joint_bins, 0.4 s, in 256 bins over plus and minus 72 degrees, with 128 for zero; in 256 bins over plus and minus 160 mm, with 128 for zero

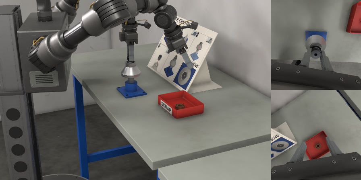R joints 131 33 -117 95 -71 10 -27, 627 -280 204, 44 -1 -90, -3 -100 0, 62. L joints 148 -13 -124 100 -30 47 -141, 412 -64 168, 0 0 -100, 13 -99 0, 28. Torso joints 620. Base. Camera 304 -1870 754, 6 92 -38, 100 -8 -2

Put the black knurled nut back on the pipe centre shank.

128 128 128 128 128 128 128 144 128 128 128 128 128 128 128 101 128 128 128 128
